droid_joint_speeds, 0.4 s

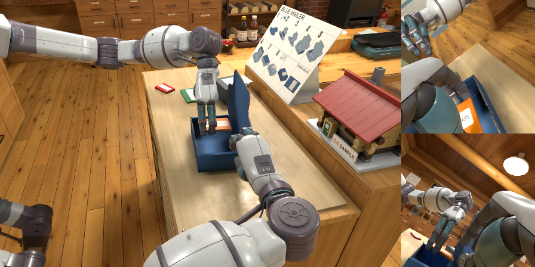R joints 70 46 -29 76 143 -75 -82, 767 -255 946, 8 82 -57, 6 57 82, 14, tips 21 41 153, 30 75 155, 6 76 155. L joints 94 27 -58 87 92 -81 -47, 748 -16 890, 0 -1 -100, 14 99 -1, 62, tips 22 -17 153, 30 -99 155, 5 -100 155. Torso joints 383. Base. Camera 538 -760 1388, 21 79 -57, 96 -26 -1

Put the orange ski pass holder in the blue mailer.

[0.00, 0.00, 0.00, -0.01, 0.00, 0.00, 0.00, 0.88, 0.000, 0.000, 0.000, 0.000, 0.000, 0.000, 0.000, 0.000, 0.000, -0.01, -0.03, -0.01, -0.02, -0.02, 0.02, 0.01, 0.60, 0.000, 0.000, 0.000, 0.000, 0.000, 0.000, 0.000, 0.000, 0.000, 0.000, 0.000, 0.000, 0.000]
